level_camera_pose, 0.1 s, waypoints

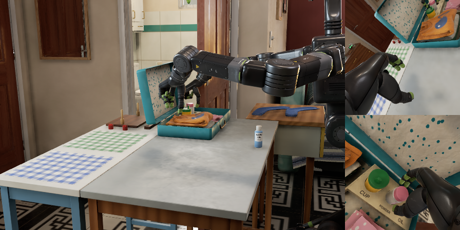R 82 379 1921, 0 100 0, -98 0 20, 56, tips 15 11 124, 24 82 125, 6 82 126, -10 40 66, -21 39 59. L 3 278 1372, -5 99 10, 45 11 -89, 67, tips 15 -6 124, 23 -88 126, 6 -88 125, -10 -40 66, -21 -39 59. Base. Camera 460, 0 22 98, 100 2 0
R520595730500600500402500520056t500500500i500500500m500500500r500500500l500500500 L501569593495599510545511411067t500500500i500500500m500500500r500500500l500500500 B500500500

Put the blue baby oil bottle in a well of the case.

R521588730500600500402500520056r500500499 L501569593495599510545511411066t500499500i500501500m500501500l501500500
